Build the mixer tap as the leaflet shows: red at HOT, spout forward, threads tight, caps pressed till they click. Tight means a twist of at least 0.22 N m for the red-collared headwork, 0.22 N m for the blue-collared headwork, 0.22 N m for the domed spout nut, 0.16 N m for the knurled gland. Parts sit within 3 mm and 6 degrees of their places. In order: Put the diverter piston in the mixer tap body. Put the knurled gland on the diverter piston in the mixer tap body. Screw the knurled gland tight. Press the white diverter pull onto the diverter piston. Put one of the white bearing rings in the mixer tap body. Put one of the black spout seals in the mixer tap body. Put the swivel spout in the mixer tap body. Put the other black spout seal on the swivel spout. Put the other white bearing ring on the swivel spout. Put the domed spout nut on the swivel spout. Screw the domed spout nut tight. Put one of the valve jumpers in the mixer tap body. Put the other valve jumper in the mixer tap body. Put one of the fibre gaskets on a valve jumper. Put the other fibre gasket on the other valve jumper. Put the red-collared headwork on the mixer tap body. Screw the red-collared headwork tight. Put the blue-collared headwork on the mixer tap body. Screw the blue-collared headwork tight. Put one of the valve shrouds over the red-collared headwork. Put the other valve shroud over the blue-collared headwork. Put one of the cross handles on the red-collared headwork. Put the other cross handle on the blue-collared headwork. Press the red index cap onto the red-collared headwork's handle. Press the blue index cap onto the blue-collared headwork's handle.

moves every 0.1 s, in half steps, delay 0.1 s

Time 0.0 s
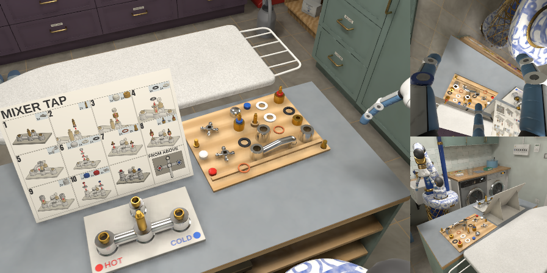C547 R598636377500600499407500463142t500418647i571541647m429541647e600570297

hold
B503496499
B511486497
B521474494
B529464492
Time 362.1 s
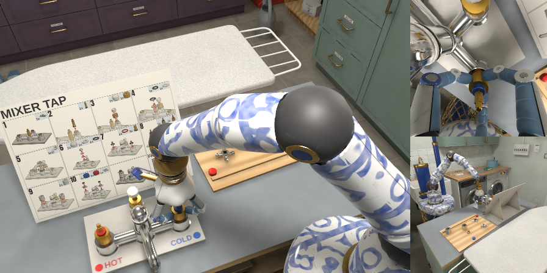C547 R483697376500600500577500563030t500478632i522503632m486520632e535585337

Rt500497500i502502500m497501500
Rt500495500i505505500m494501500
Ri503508500m493497500
Rt500497501i501507501m493495501
Ri499506501
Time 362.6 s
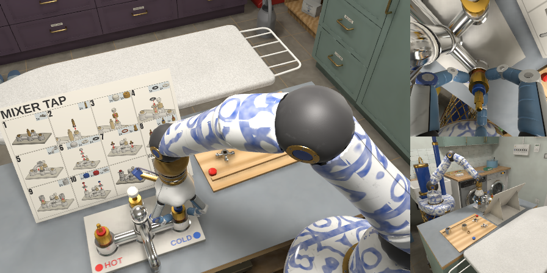C547 R484697376500600500577500563039t500473632i526508632m481520632e535585337

Rm497497501
Ri499502500
R500498500m499499500
R500490500
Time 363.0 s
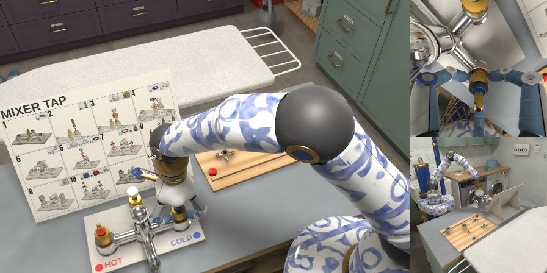C547 R484697376500600500577500563041t500471633i525514633m476515633e535585337

R500482500
R500470500
R500462500
R503456500
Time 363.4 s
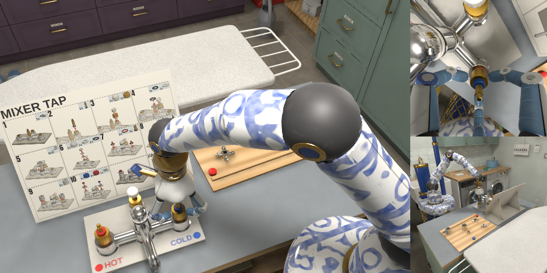C547 R484692376500600500577500563041t500471633i525514632m476515633e537583337

R501454502
R500460500
R500470500
R500482500
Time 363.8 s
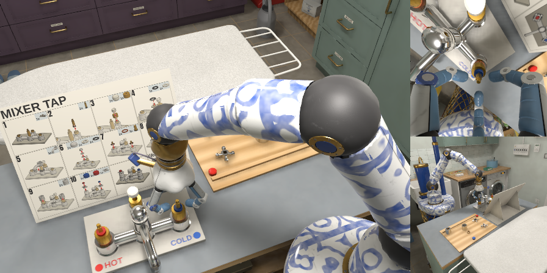C547 R484684376500600500577500563041t500471633i525514632m476515633e541580336

hold
hold
hold
R509490513500492500500t500496501i505503502m495502502
R523480528500482500500t500494503i506504504m494503504
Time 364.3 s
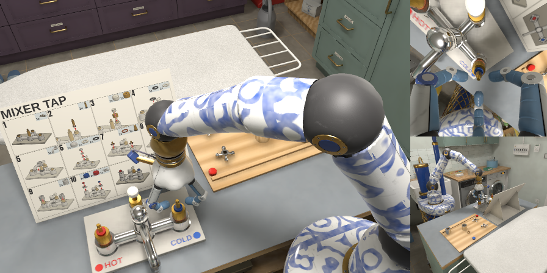C547 R484682376500600500577500563041t500471633i525514632m476515633e542580336

R541480549500470500500m495503503
R555488566500458500500
R565496579500450500500
R568502584500448500500
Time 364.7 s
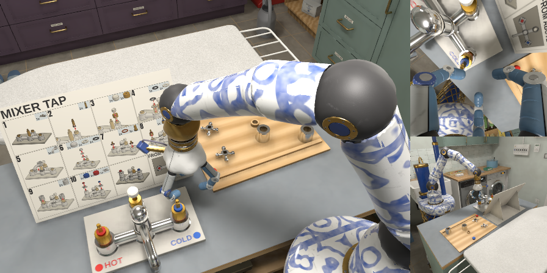C547 R492679385500600500563500578054t500466636i530517636m470517636e547577341

R571506587502446499500
R570506585502446499500
R570508585502446499500
R571510587500446500500
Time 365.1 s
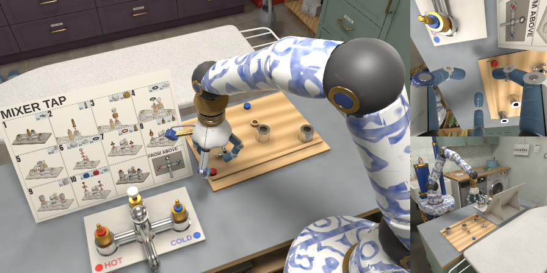C547 R506680403500600500529500596054t500465636i530518636m470518636e551576350

R571512587500446500500
R571514587500446500500e507512550
R570516585502446499500
R568520584502446499500
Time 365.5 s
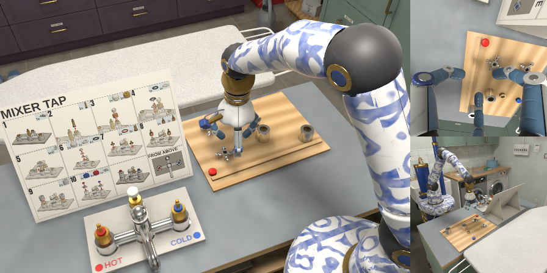C547 R521682421500600499490501599054t500465636i530518636m470518636e554578360

R570526585502446499500
R566532581500448500500
R557540572501454502500
R548546559503462500500
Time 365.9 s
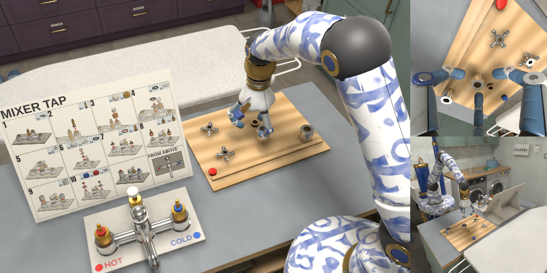C547 R535688438501600499453501588054t500465636i530518636m470518636e557582373

R529546536502474499500
R513538518502486499500
R506522505501494502500
R503508500501498502500
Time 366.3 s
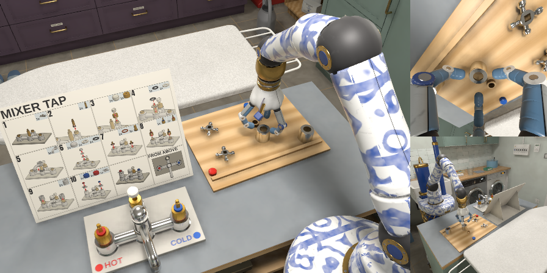C547 R542697447501600499436501577054t500465636i530518636m470518636e558588383

hold
hold
hold
hold
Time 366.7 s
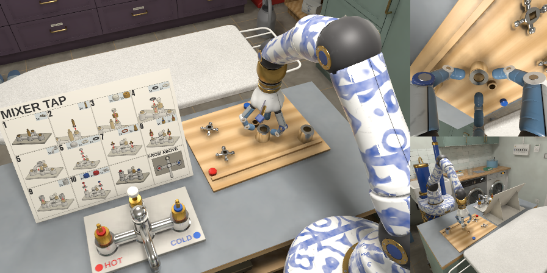C547 R543698447500600500435500576054t500465636i530518636m470518636e559588383

hold
R499510498
R499522498
R498532501
R500532503
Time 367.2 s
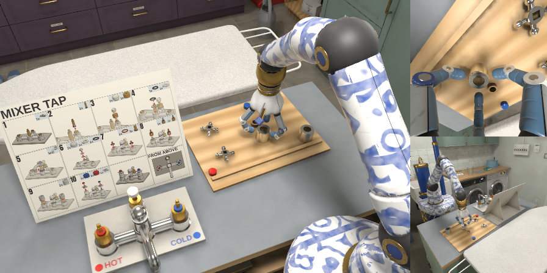C547 R542701447500600500435500576054t500465636i530518636m470518636e558589384

R501528502
R502518499
R502510499
hold
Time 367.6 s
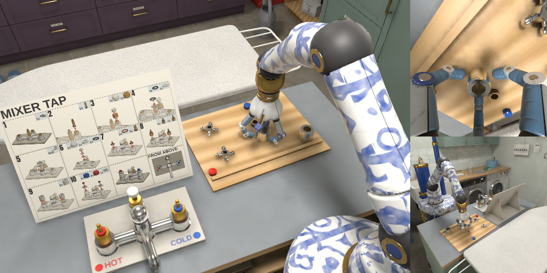C547 R543706447500600500435500576054t500465636i530518636m470518636e557592386

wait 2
Rt500502499i498499497m502498497
Rt500507497i496498496m504497497
Rt500506497i496498497
Rt500503498i496498499m504498499
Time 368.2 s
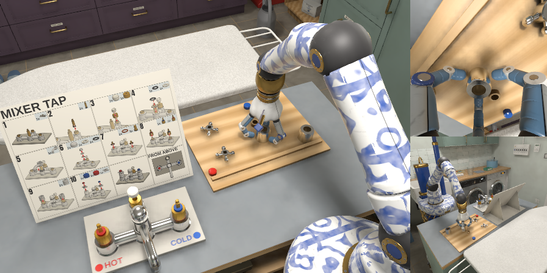C547 R543706447500600500435500576049t500468635i528517634m472516634e557592386

Rt500500499i496498499m504498499
Ri495497500m505497500
Rt500501500m505497500
Rt500503500i501500500m500500499
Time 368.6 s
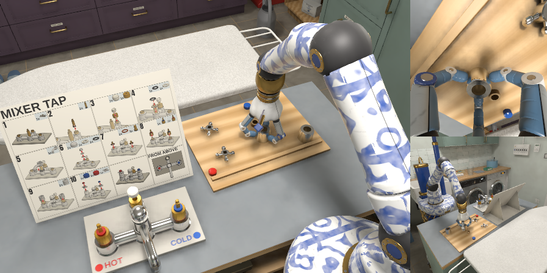C547 R543706447500600500435500576041t500471632i524514633m476514633e557592386

Rt500504499i497498498m503499498
Rt500507497i491495495m509495495
Rt500510495i485492491m514492492
Rt500510495i485491491m514491491
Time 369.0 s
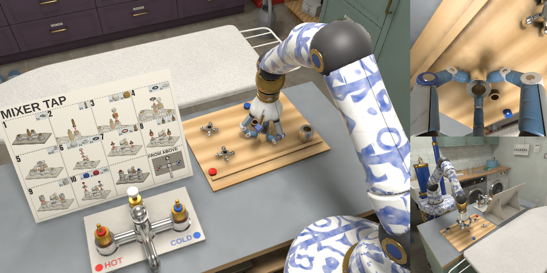C547 R543706447500600500435500576039t500473632i524514633m477513633e557592386

Rt500510495i486492492m513492492
R500496500
R500494500m513493493
R500490500
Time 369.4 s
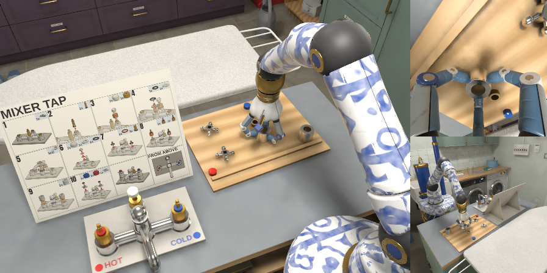C547 R543706447500600500435500576037t500473632i523513632m478512632e557592386

R500486500
R500480500
R500476500
R500474500
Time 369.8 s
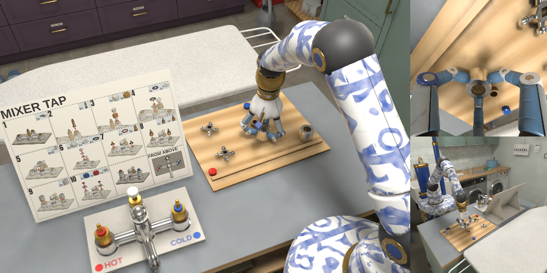C547 R542704447500600500435500576037t500473632i523513632m478513632e558591385

R500478500
R502484499
R500490500
R500494500
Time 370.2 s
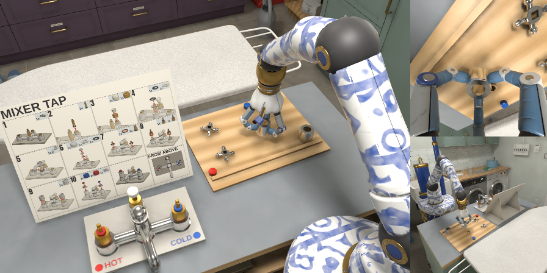C547 R543699447500600500435500576037t500473632i523513632m478513632e558589384

hold
hold
hold
R486492488
R471484474
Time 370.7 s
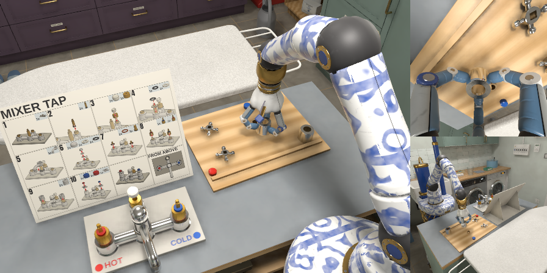C547 R543698447500600500435500576037t500473632i523513632m478513632e559589383

R452476458
R440472448
R428468439
R425468434
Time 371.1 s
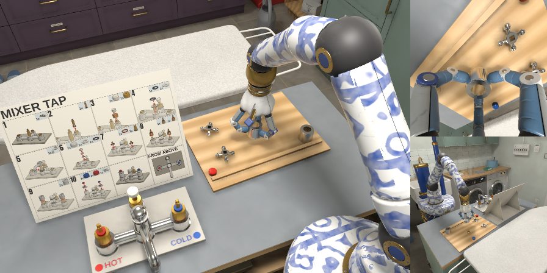C547 R533694440500600500435500576037t500473632i523513632m478513632e556585377

R423468432e476484450
R422468433
R419470430
R421472432
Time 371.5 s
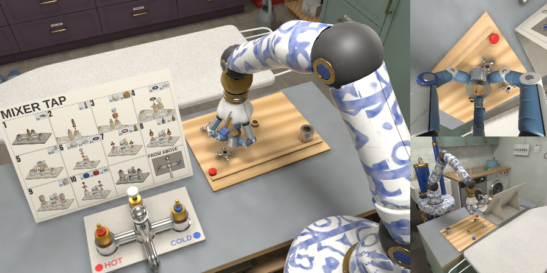C547 R517688426500600500435500576037t500473632i523513632m478513632e552581367

R422474433
R422476433
R419478430
R419478430
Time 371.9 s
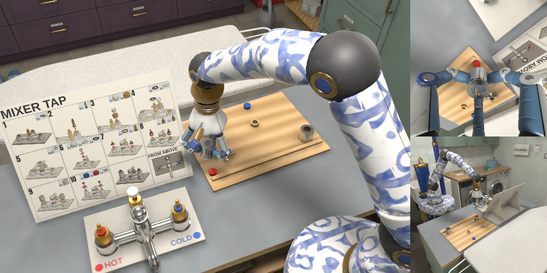C547 R501682412501600500435500576037t500473632i523513632m478513632e548580359

R421480432
R421482432
R421484432
R419484430t500511494m513494494
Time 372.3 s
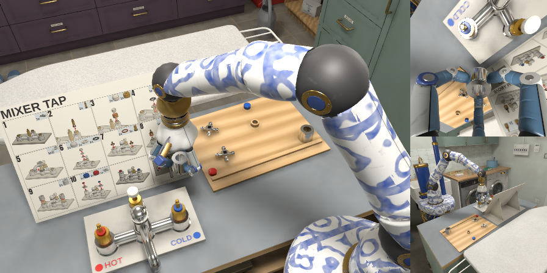C547 R483678397501600500436500576037t500473632i523513632m478513632e543582353

R418486428
R419488430
R419492430
R419496430
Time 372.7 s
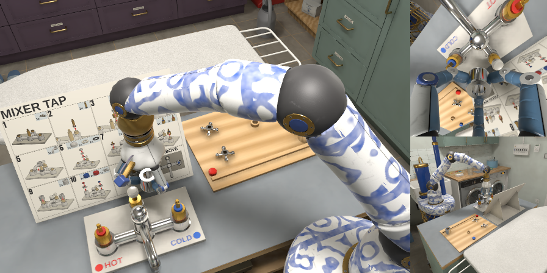C547 R466675383501600500436500576037t500473632i523514632m478513632e535586349

R421500432
R422504433
R432510441
R447518454
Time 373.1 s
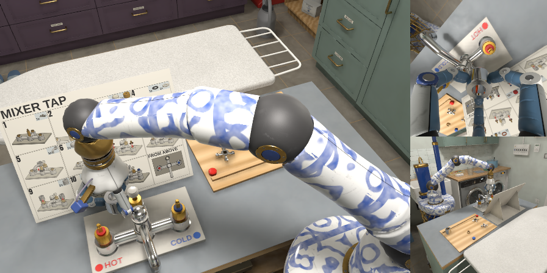C547 R449675369501600500436500576037t500474632i523514632m478513632e524596344

R468530474
R486542488e485522489
R498544497
R500536500
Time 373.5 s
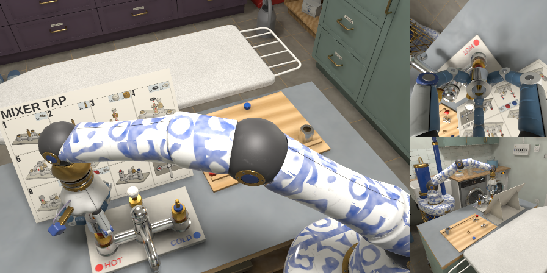C547 R441681362501600500435500576037t500474632i523514632m478513632e518604342

R500520500
hold
hold
R501498502
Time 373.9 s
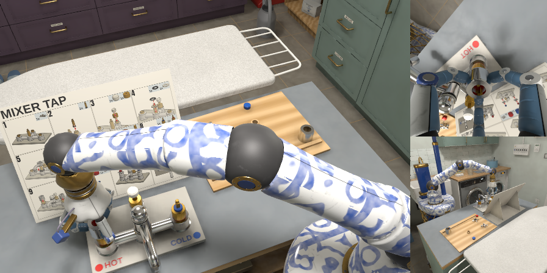C547 R441686362500600500435500576037t500474632i523514632m478513632e518605342

hold
hold
hold
R502502499
R502508499
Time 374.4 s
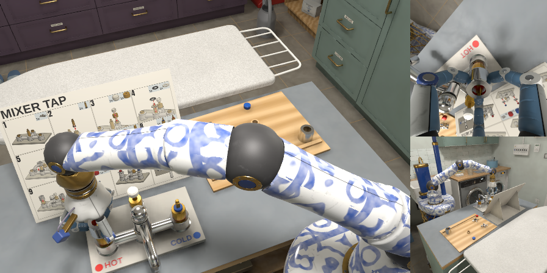C547 R441686362500600500435500576037t500474632i523514632m478513632e518605342

R499508498i485493492m513493493
R500508500
R501506502
R501506502
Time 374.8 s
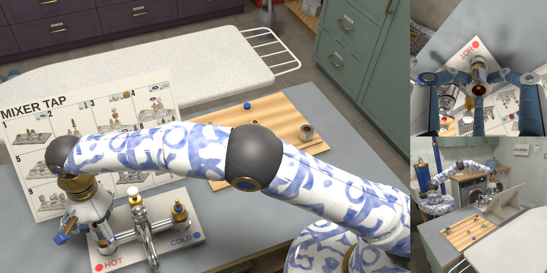C547 R441688362500600500435500576037t500474632i523514632m478513632e517606342

R501506502
R500506500
R500506500
hold
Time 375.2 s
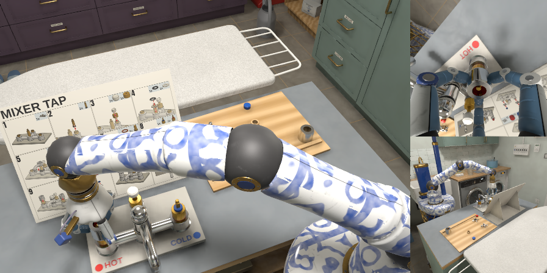C547 R441689362500600500435500576037t500474631i523514632m478513632e517606342

hold
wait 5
R500500500
R500496500
R502496499
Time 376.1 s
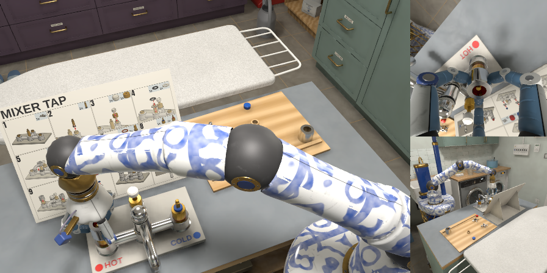C547 R441689362500600500435500576037t500474631i522514632m478513632e517606342

R502496499503498500500
R502500499503492500500
R500502500500490500500
R500502500500506500500
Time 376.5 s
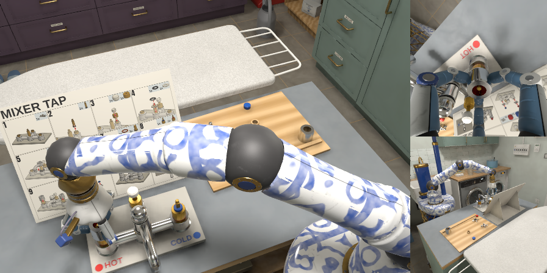C547 R442689362500600501433499574037t500474631i522514632m478513632e518605341

R500502500500522500500
R502504499500512500500
R500504500500494500500
R501502502
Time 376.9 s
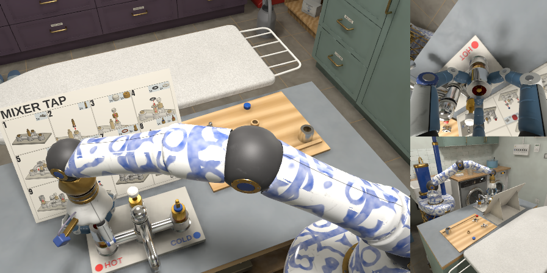C547 R442690362500600501438499578037t500474631i523514632m478513632e517606341

hold
hold
hold
R500508500
R500518500
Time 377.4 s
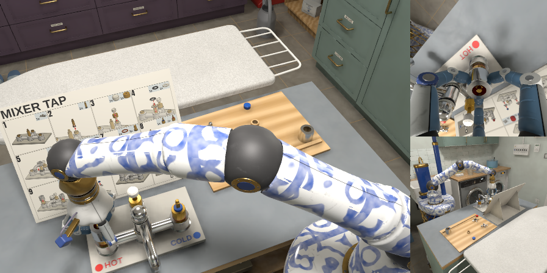C547 R442690362500600501436499577037t500474631i523514632m478513632e517606341

R500526500
R500526500
R500522500
R500514500
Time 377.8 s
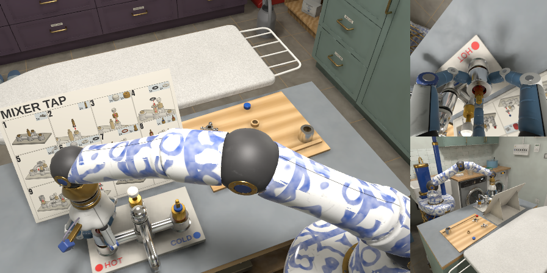C547 R441695362500600501436499577037t500474631i523514632m478513632e516607341

R500508500
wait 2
Rt500505498i493495497m507497497
Rt500500501i499500500m501500500
Rt500499500i501500500m499500500
Rt500498500i501501500m499501500
Rt500498500i501501500m499501500
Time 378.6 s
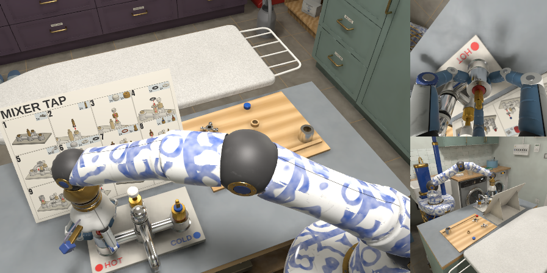C547 R441696362500600501436499577039t500473632i524515633m477514633e516608341

Rt500497500i502501500m498501500
Rt500497500i503502500m497502500
Ri502501500
Rm498501500
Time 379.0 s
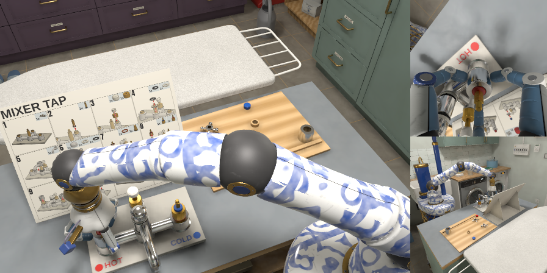C547 R441697362500600501436499577045t500469632i526516633m475515633e516608341

Ri501499500
R503494500
R503486500t500500501
R500476500
R500466500
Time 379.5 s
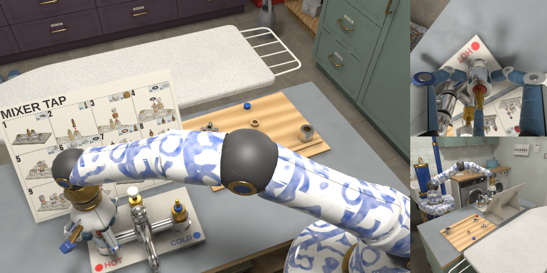C547 R442696362500600501436499577048t500468632i527516633m473516633e516608341

R500458500
R500452500
R498454501
R500464500
